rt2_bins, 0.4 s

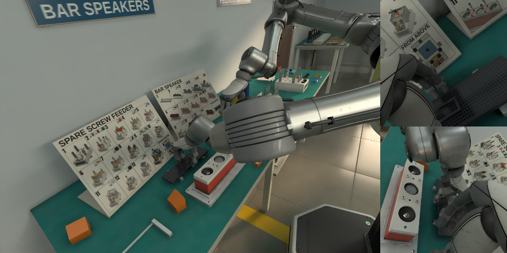R 564 52 181, 0 0 -100, 58 81 0, 34, tips 14 26 134, 26 75 136, 7 75 135, -11 43 72. L 719 209 24, 0 0 -100, -98 22 0, 55, tips 13 -15 134, 26 -86 135, 7 -86 135, -11 -45 61. Base. Camera 354 772 565, 44 -75 -49, -89 -45 -11

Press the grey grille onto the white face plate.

0 128 128 128 128 128 128 172 128 128 128 128 128 128 128 128 128 128 128 128 128 128 141 128 128 128 155 128 128 128 128 128 128 128 128 128 128 128 128 128 128 128
